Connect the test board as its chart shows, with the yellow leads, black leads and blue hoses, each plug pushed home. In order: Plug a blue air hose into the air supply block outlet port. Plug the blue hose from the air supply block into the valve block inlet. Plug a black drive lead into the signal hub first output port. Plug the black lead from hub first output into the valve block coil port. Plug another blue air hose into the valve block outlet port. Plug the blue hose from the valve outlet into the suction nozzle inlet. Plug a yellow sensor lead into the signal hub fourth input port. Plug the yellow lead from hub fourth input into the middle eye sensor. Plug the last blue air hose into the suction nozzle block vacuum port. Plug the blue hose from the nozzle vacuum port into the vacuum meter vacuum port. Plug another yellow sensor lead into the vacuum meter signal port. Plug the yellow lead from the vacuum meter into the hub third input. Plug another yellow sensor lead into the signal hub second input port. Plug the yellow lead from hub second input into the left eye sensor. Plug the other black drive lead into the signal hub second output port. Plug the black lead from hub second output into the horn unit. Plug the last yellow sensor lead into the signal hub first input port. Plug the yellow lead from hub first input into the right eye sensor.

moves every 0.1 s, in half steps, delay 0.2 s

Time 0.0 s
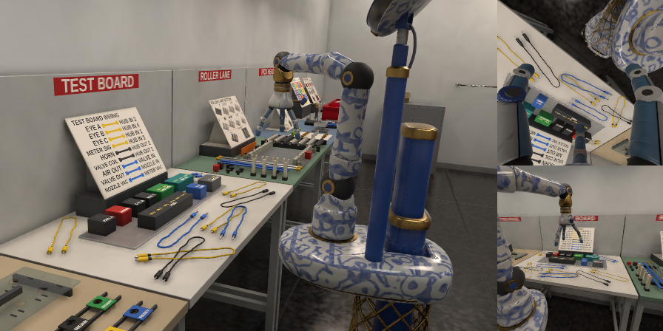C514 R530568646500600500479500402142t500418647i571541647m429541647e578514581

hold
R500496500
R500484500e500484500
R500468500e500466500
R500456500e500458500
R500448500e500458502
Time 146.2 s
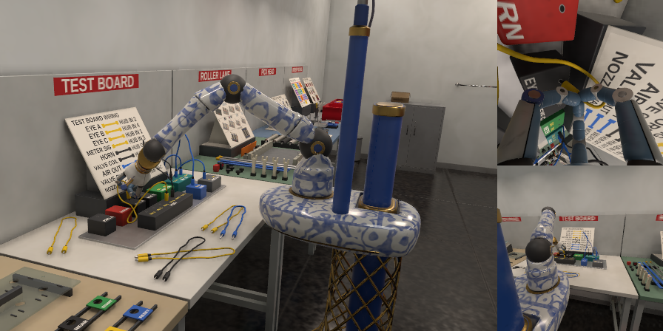C514 R393626631451571550450430551001t500492629i509501634m492502634e485529615

R509502491489500489500t500508495
R511500487487500485500
R511500485487500485500
R507502488491498491500i479491481
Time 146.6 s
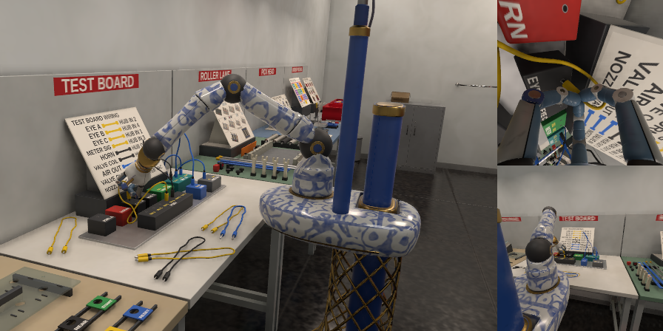C514 R394626630455576546447435555001t500492629i509502634m492502635e486528618

Rt500509494m523489480
R502502496498500498500i478491481
hold
hold
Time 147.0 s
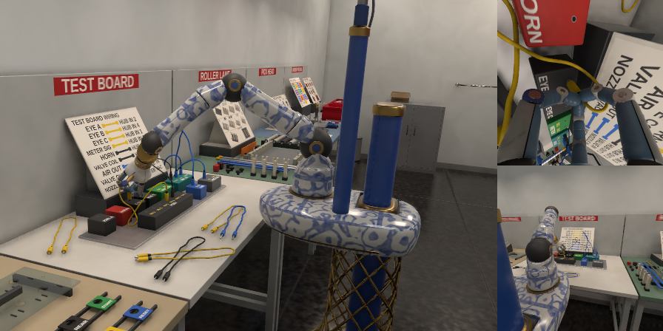C514 R395626628458580542444441557001t500492630i510502635m492502635e486528620

R502508500492500493500
R502514498487500487500
R502518498489500489500
R502522498493500491500
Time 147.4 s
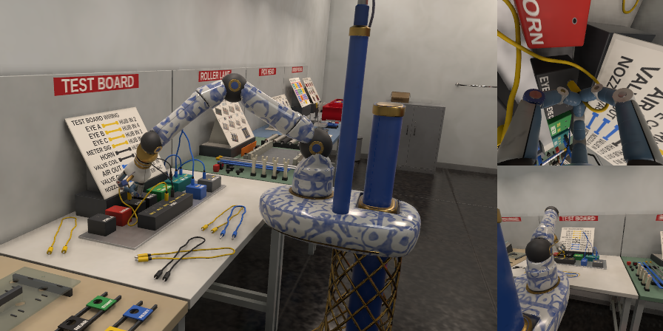C514 R396626628461583540442444559001t500493630i510502635m492503635e486529622

R502524498
R502526498
R502526498
hold
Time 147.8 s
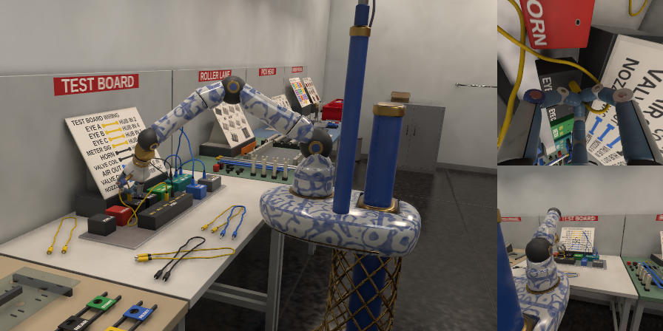C514 R396627628464586536440449562001t500493629i510503635m492503635e485530624

hold
R502516498
R500508498t500507495
R500506498t500505497i482492486m518491485
R500504498t500500501i492498494m508497493
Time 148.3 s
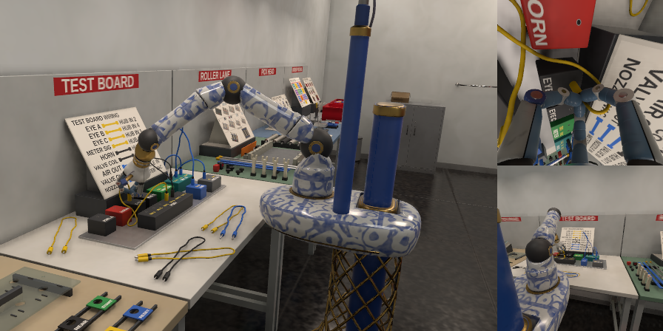C514 R396627628464586536440449562001t500494629i510503635m492504635e485530624

Rt500491503i503504498m495504497
Rt500488503i507507498m491507497
Rt500489502i508508498m490508498
Ri507505499
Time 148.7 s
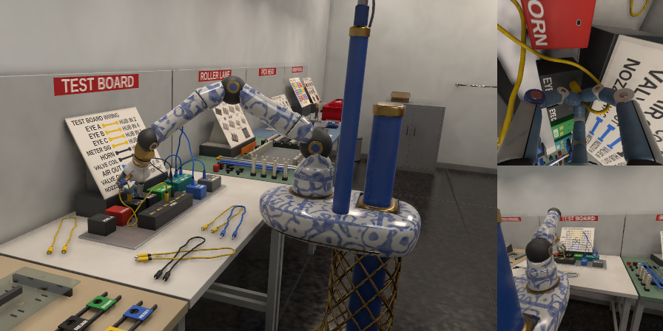C514 R396628628465586536440450562006t500489631i510504633m490504633e485530624

Ri503501500m498501500
Rt500498500i502500501m499500501
R502492498t500495500i504502501m497501501
R504482496t500495500
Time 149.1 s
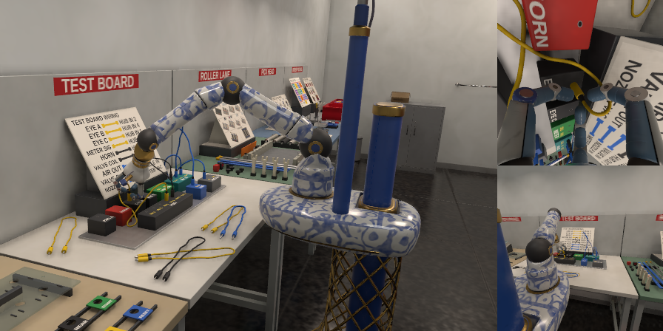C514 R396628628465587536439450562024t500481633i518510632m482511632e485530624

R508464495
R513448491i501501500
R519436483t500494500i505503500m495503500
R526432478t500498500i501501500m498501500e532456500
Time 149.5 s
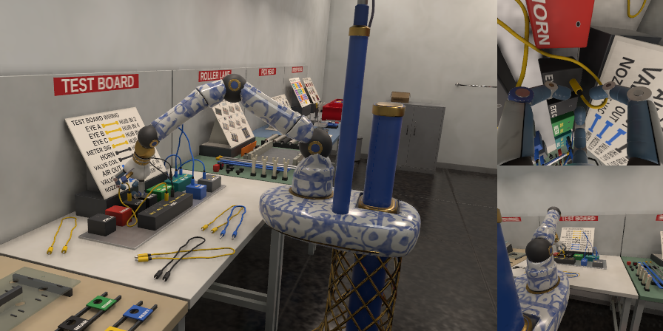C514 R397622627465586536439450562032t500476633i521512633m479512633e488525624

R528430474t500494500i506503500m494504500e534458501
R530434472498498498500t500499500i501501500m499501500
R536446475496492494500t500494502i506503502m494503502
R542460477493484489500t500498501i501500499m499500499
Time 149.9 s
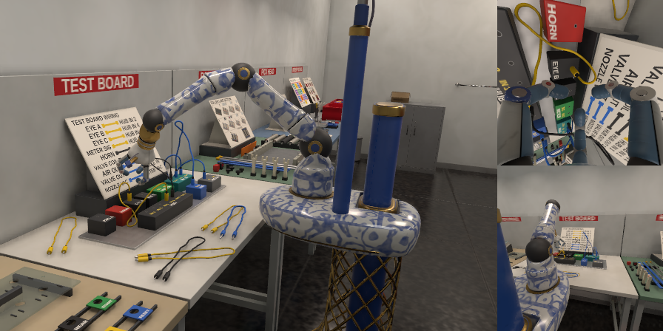C514 R402609623464586536440450562039t500472633i524514633m476514633e494518623

R550478480489478485500t500495503i505503504m495503504
R558492482487472483500
R558496480485470485500t500493506i506504507m493504507
R558494480485468485500t500497504i502501502m498501502
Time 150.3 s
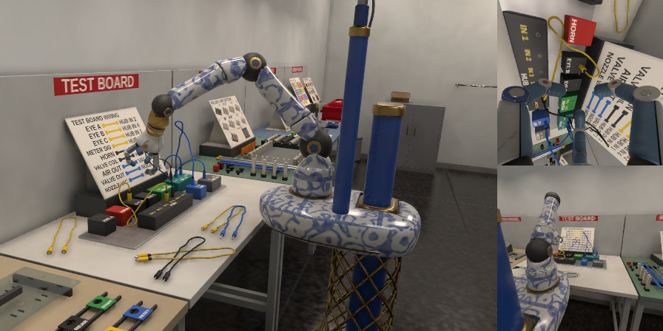C514 R413600616467591526428458555049t500467635i528516635m472516635e505508627

R558496480485468487500t500499501i501501501m499501501
R558498482483468489500t500502497i498499496m503499496e535486541
R558500482483468489500t500502497i498499497m502499497e535490545
R560504482483468491500t500503496
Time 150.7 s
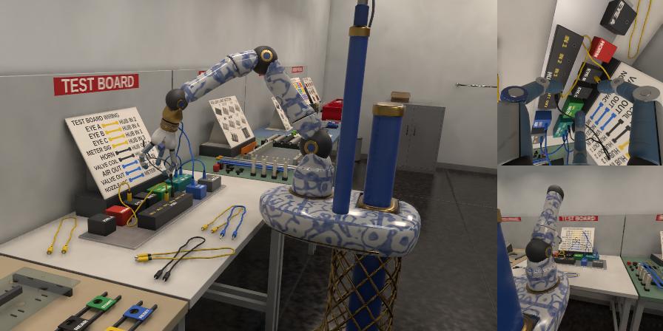C514 R426599611472596508413471539057t500464639i532518638m468518639e514503634

R565516485481466492500t500503499i498499500m502499500
R573528490481466492500t500506498i493496498m507496498
R577542494480466494500t500501499i497498497m503498497
R581554496480466496500t500501500i498499499m501499499
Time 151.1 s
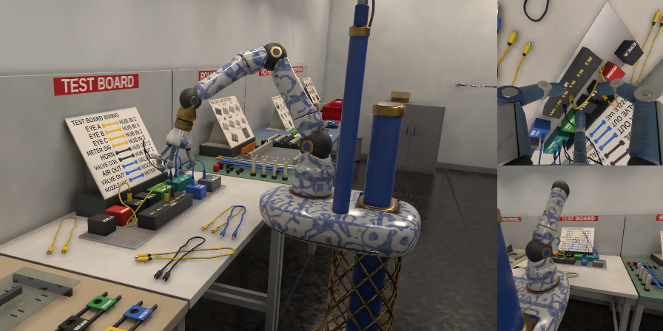C514 R441601607477597490404480519051t500467635i529517636m471517636e522501643

R582558498480468498500t500503499i493496494m507496494e522530578
R582558498478468498500t500502499i498499499m502499499
R582558500478468500500t500502498
R582558502480468502500t500503499i501500501m499500501
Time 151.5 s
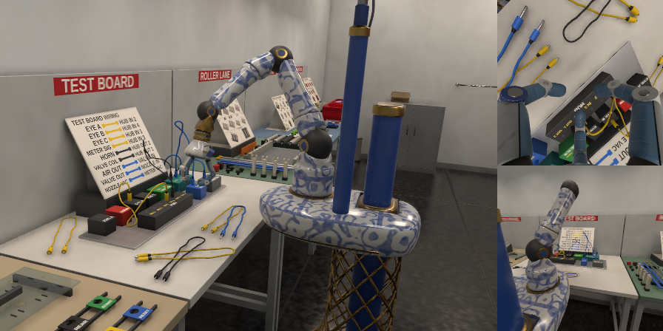C514 R459612606483594471402482497040t500470634i523514632m477514632e527507659

R580554502480470504500i500500501
R572550501482474505500m501499500
R554538500486480503500t500502499i497498499m504498499
R536524499490488501500t500501500i499499500m501500500
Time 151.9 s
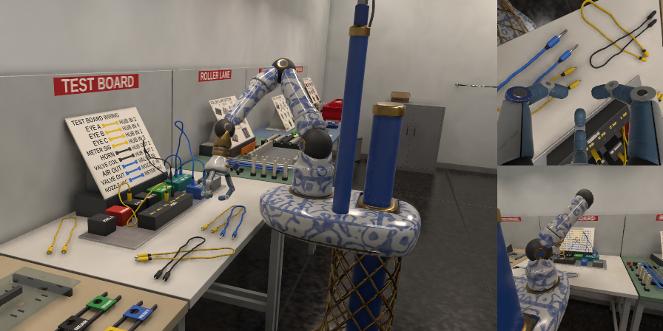C514 R477625606489588454405477478037t500474633i523513632m477513632e533519675

R518512499496494502500
hold
hold
hold
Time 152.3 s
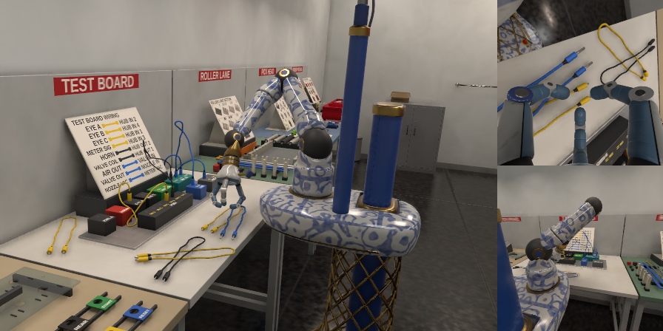C514 R484629606491585448408473471034t500475633i522512632m478513632e535524680

R503520486499500486500
R508538471496500474500
R509542467496500472500
R510538471498500474500t500497500i503502500m497501500
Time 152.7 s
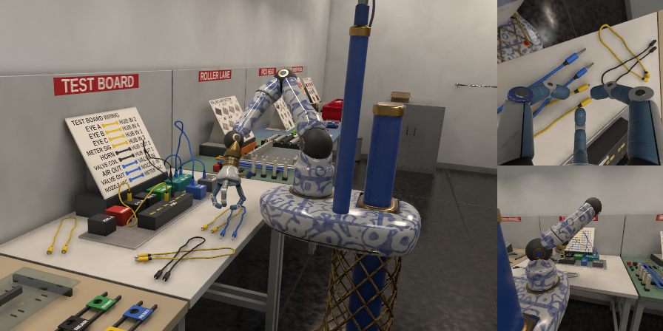C514 R485632603498585447406479472035t500475633i522512632m478513632e528527680

R508530475498500480500t500494500i506503500m495503500
R503522482499500486500t500494500i505503500e468530498
R503522490
R502522496500500498500
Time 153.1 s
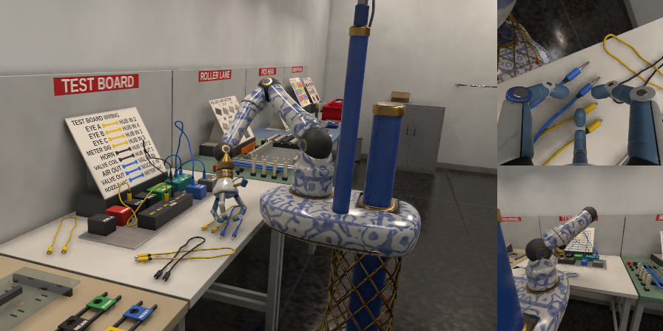C514 R487640597513582445404496472042t500471633i525514633m475514632e517535679

R500516500
R496510500
R486506501m497501502
R472504502
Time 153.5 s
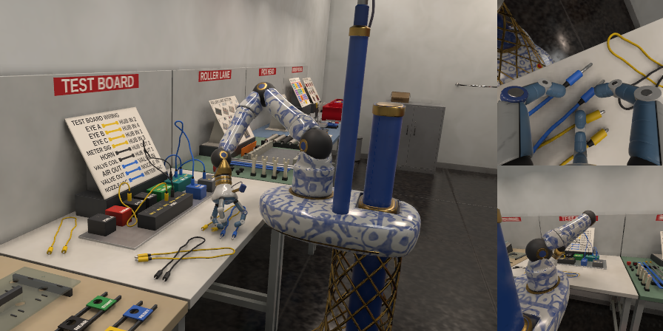C514 R487644597514582445404498472045t500468633i527515633m476515631e515537678

R466502501m494503503
R464502501m494504504
R464502503m494504504
R468498504m494503503
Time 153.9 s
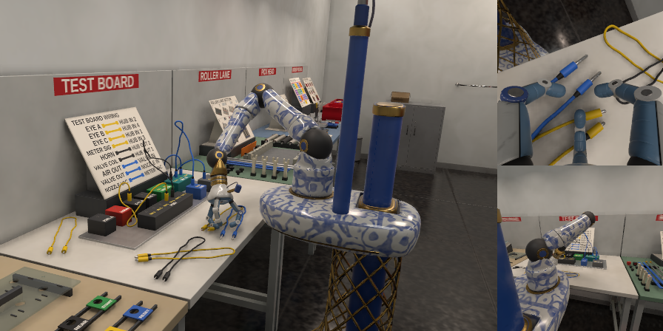C514 R481644597514582445404498472045t500468633i527516633m475514631e512539678

R480484500m494503503
R496472498500500502500t500502500i497499500m500500502
R517482493501500514500t500508500i493496500m509495499
R531500488504500528500t500511500i490494500m511494498
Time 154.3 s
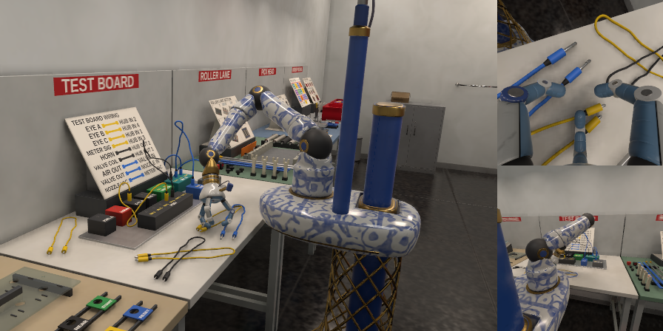C514 R476642598514582445404498472049t500468633i527516633m470517634e512539677

R537512487506500533500t500511500i490494500
R535518489504500530500t500505500i496498500m505497499
R523518494501500518500t500502498i496498497m505497497
R508516499t500499500i501501500m502499500
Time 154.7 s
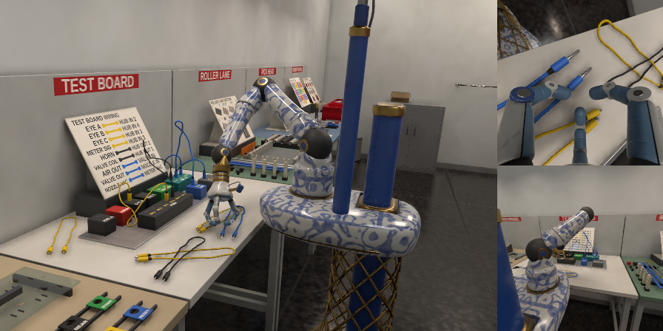C514 R481642596500585447406482471029t500478633i519511633m480512633e515530674

R502518500t500500499i497498498m503498498
R500522500502500500500t500499501i502501501m499501501
R500518500
R496516502
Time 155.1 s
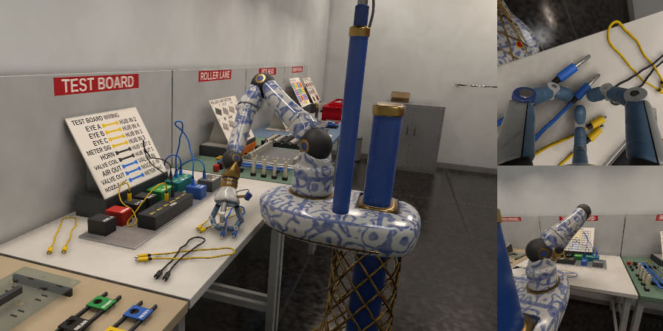C514 R484647595493585448408475471022t500480632i516509631m484509631e511528670

Rt500498502
Rt500501502i498499501m501499501
Rt500504502i496498501m503497501
hold
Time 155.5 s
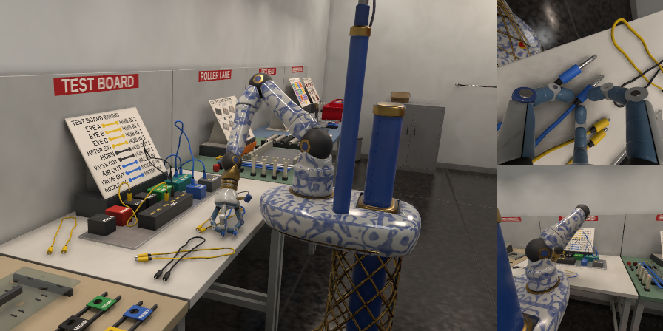C514 R484648595494586449407477471023t500481631i518510632m483511632e511528669

Rt500504501i500500499m503497500
Rt500504500i500499499m504497500
Rt500504500m504497500
Rt500504500
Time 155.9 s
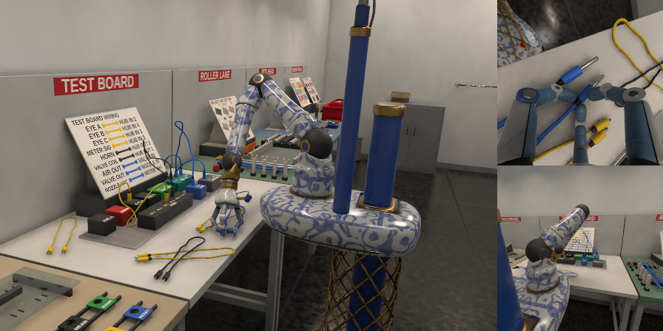C514 R484648595494586449407477471018t500485632i517510633m486509632e511528669

Rt500501500i498499499m501498499
R494512498t500502499i494497498m504497497
Rt500502499
hold
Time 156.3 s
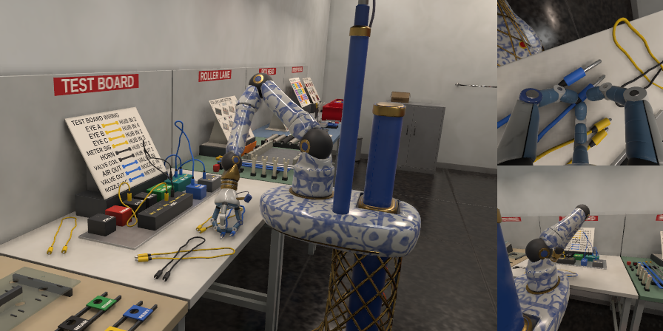C514 R484648595494586449407477471013t500488632i517509632m490507632e511528669

R496512498498500504500
hold
hold
hold
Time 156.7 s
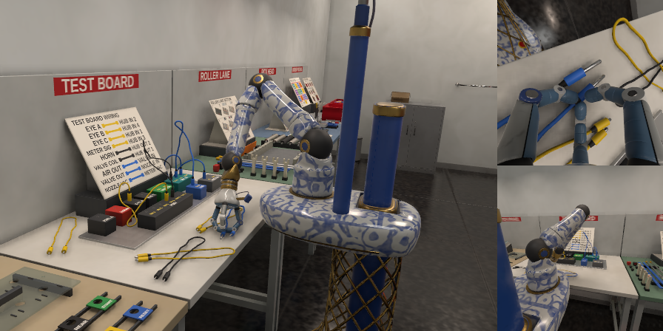C514 R484648595494586449407476471011t500488631i514508631m490506632e511529670

R494512498
R494510498
R494504498
R494494498
R496476498t500503499i497499499m504497497
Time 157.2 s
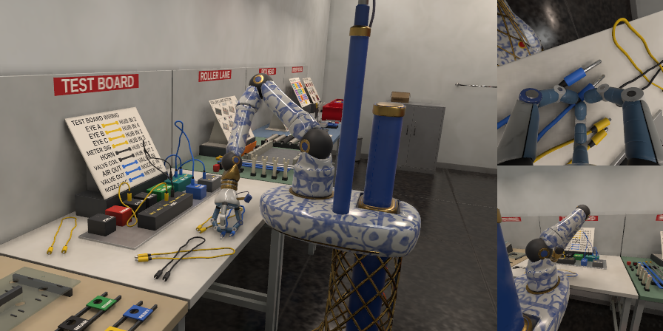C514 R484648595494586449407476471010t500488631i513507630m490506632e511529670

R500460498t500503499i497499499m505496497
R502454500t500504498i496498498m506496496
R500458500t500505497i496498498m507495495
R500476500t500506497i496498498
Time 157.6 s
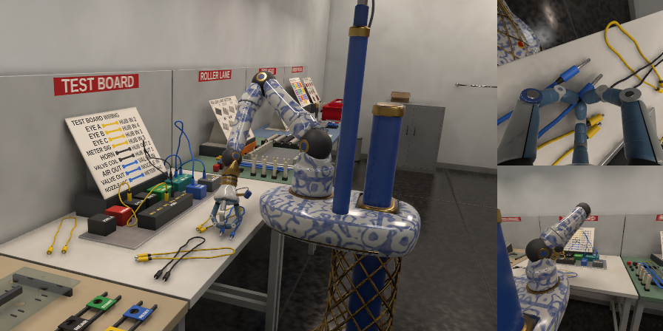C514 R484641595493585448408475471008t500488632i511506630m491506632e517524671

Ri496497498m508494494
Rt500507496i495497498m509493493
Rt500508495m510493492
Rt500508495i496498498m511492491
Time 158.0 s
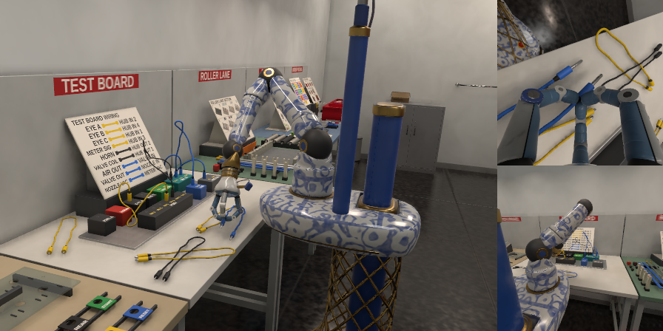C514 R484637595493585448408475471004t500489632i508504628m491507632e520523672

Rt500509495i496498498m512491491
R500492504t500509494i495497497m512490490
R496458520508502499500t500510494m513490490e538474501
R493422534516502497500
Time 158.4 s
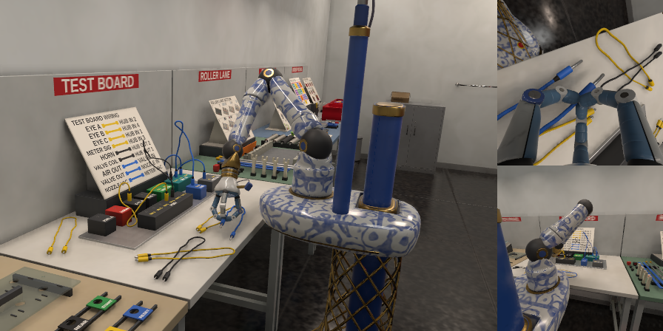C514 R484637595493585448408475471002t500490632i506503627m492507633e520523672

R493406538520502498500t500511493i494496496m514489488
R491402535518502497500t500512491i492495494m516488486
R491404535518500495500i491495494m516488485
R489404537518500495500t500513490i490494493m517487484
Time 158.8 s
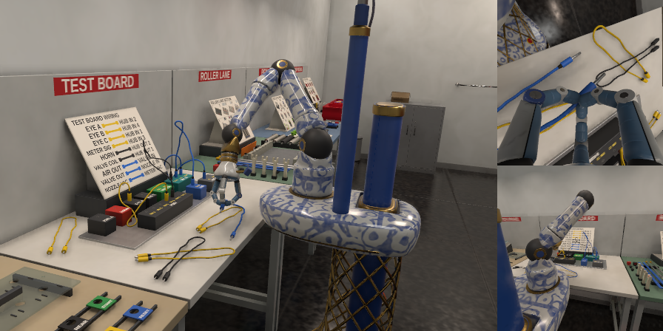C514 R482620602493591459407479470001t500491633i506503628m492507634e537510668

R489402535518502495500i490494492e552466470
R493404536518502495500t500514489i489494491m518486482e548472472
R497414544518500497500e542480477
R500428552516496497500
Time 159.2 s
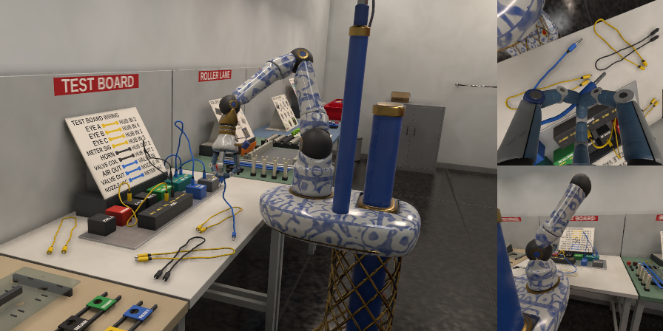C514 R481598611495596473406486469001t500491633i505503628m493507634e550502660

R505446567514492499500
R510462579512488501500
R515480589510484501500
R521492598510480501500
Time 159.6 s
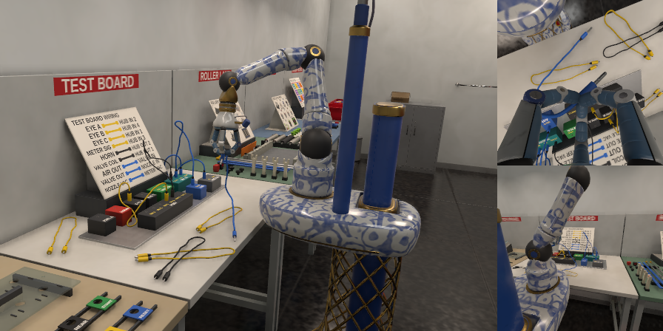C514 R481584624496599484407490464001t500491633i505503628m493507634e559502661

R520496604508480503500
R518496604508480503500
R518496604510480501500
R520498604510480501500
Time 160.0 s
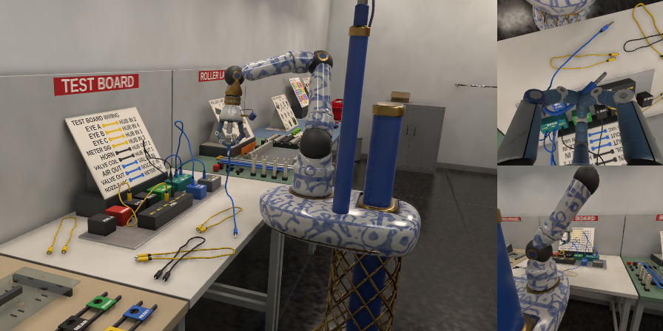C514 R485582644496599488412491453001t500491633i505503628m493507634e565506667

R520498604510480501500
R518496604510480501500e520530526
R518496602510480501500
R520496602508480501500
